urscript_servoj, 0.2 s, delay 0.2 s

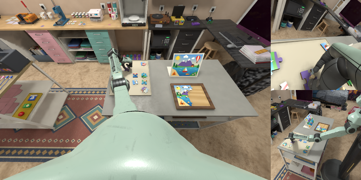R joints -16 54 42 -37 -85 73, 830 77 34, 0 -1 -100, 53 -85 1, 11, tips 20 35 148, 21 78 150, 8 52 90, -14 48 79. Torso joints 555. Base. Head 0 57. Camera 99 -17 723, 54 1 -84, 0 -100 -1
servoj([-0.2716, 0.9436, 0.7293, -0.6411, -1.4875, 1.2794])
rq_move(231)
set_thumb([0.020, 0.035, 0.148])
set_index([0.021, 0.078, 0.150])
set_middle([0.008, 0.052, 0.090])
set_ring([-0.014, 0.048, 0.079])
set_torso([0.555])
set_base([0.000, 0.000, 0.0000])
set_head([0.0000, 0.9999])

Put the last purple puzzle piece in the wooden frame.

servoj([-0.2709, 0.9429, 0.7162, -0.6415, -1.4747, 1.2875])
set_index([0.021, 0.077, 0.150])
